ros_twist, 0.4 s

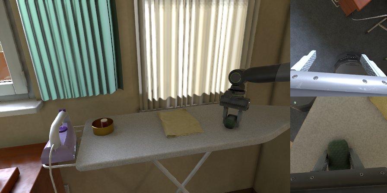R 333 -610 900, 1 14 -99, 100 -10 0, 47. L 641 234 896, 0 0 -100, 0 -100 0, 110. Camera 193 231 1342, 55 -75 -36, -82 -57 -5

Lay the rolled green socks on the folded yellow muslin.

right_twist: {linear: {x: 0.093, y: 0.032, z: 0.119}, angular: {x: 0.00, y: 0.00, z: 0.00}}
right_gripper: {position: 0.043}
left_twist: {linear: {x: 0.000, y: 0.000, z: 0.000}, angular: {x: 0.00, y: 0.00, z: 0.00}}
left_gripper: {position: 0.110}
